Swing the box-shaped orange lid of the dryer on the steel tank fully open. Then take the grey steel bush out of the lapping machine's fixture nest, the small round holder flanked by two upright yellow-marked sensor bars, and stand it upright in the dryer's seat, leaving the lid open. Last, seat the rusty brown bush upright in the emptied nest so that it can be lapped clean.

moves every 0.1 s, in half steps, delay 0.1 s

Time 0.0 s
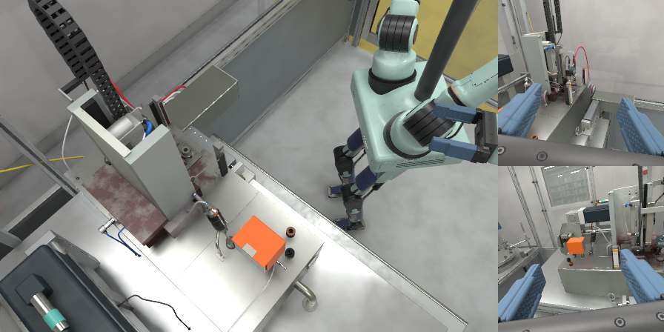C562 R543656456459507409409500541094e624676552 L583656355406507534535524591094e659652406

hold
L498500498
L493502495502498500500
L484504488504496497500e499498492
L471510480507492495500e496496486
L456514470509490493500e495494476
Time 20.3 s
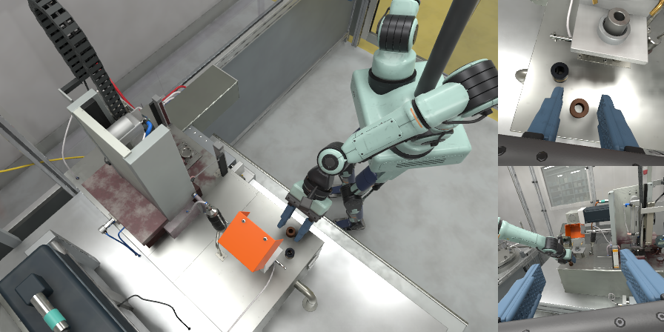C562 R543656456459507409409500541094e624676552 L514731325457577452426500567044e600645367

hold
L500502498500500500460
L500500498500500500460
L500500500500500500460
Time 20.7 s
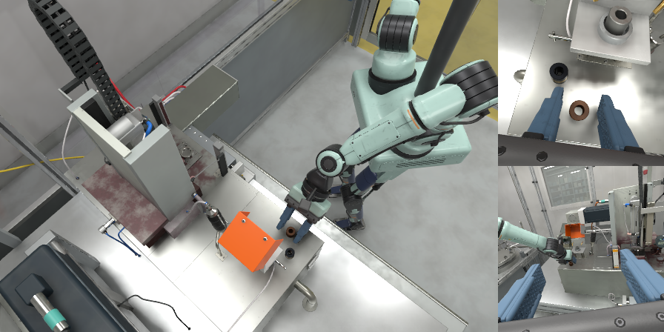C562 R543656456459507409409500541094e624676552 L514732325457576452426500567029e600645366

L500500500500500500490
L500500500500500500490
L500500500500500500490
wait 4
L503482504
L503460508
L497432523500502500500
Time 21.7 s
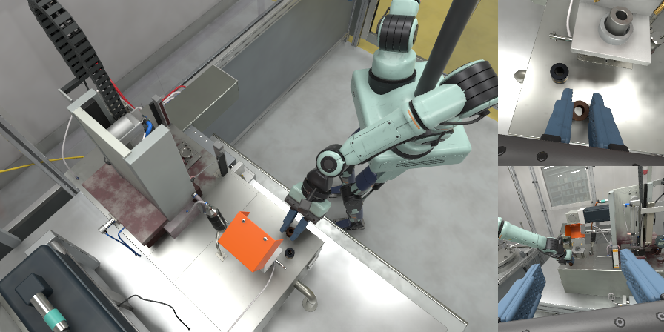C562 R543656456459507409409500541094e624676552 L514731325457577452425500567023e600645366

L485414538500504502500
L460408562498508502500
L440410579496510503500
L424414591496512503500
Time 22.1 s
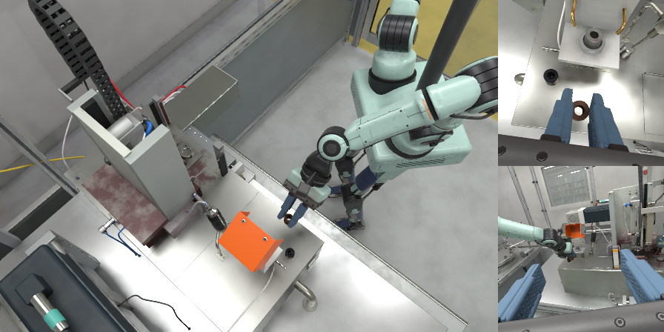C562 R544656456459507409409500541094e624676552 L510717332455576453428500569023e605643368

L418416598497512505500
L417416600497512505500
L415418602497514505500
L411424603497514505500
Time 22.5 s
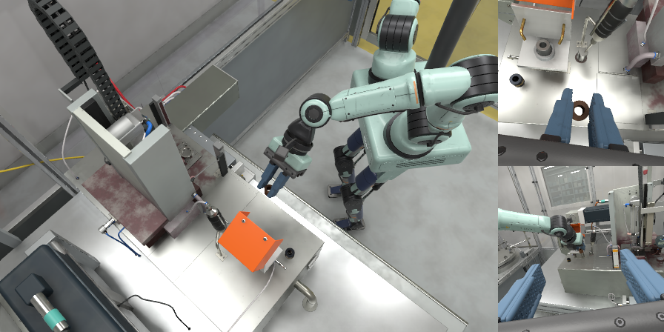C562 R543656456459507409409500541094e624676552 L499705346451574454432500573023e601643369

L405432604497514505500
L401444604497514505500
L395454605497516505500
L391468606495516507500
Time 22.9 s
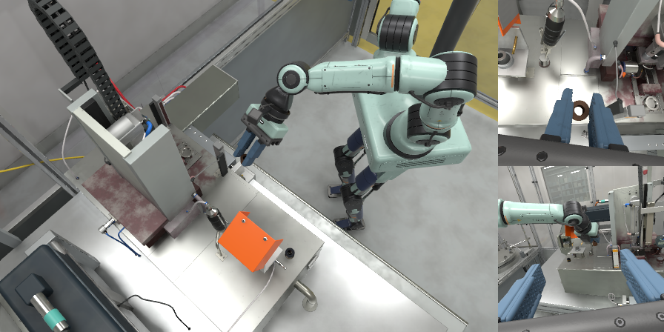C562 R543656456459507409409500541094e624676552 L484695362446572457437500578023e591644373

L389478606495516507500
L387494604495516507500
L387508602497518506500e403540562
L396538595497518506500
